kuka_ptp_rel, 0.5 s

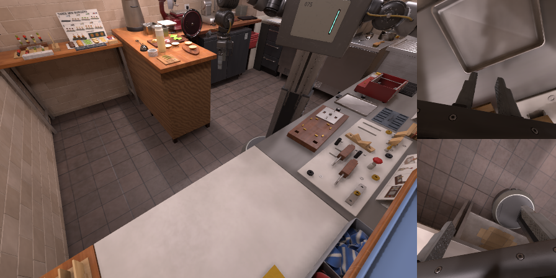R joints 120 51 -125 125 -71 9 -135, 431 -350 1186, 0 0 -100, -91 -42 0, 110. L joints 9 85 -121 59 25 24 -39, 4 799 905, 0 0 -100, 61 -79 0, 31. Torso joints 940. Base. Camera 1270 210 1580, -56 -43 -71, -62 79 0

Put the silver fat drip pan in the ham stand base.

L: PTP_REL {A1 -2.84, A2 0.61, A3 5.91, A4 0.30, A5 -3.38, A6 0.83, A7 33.50}
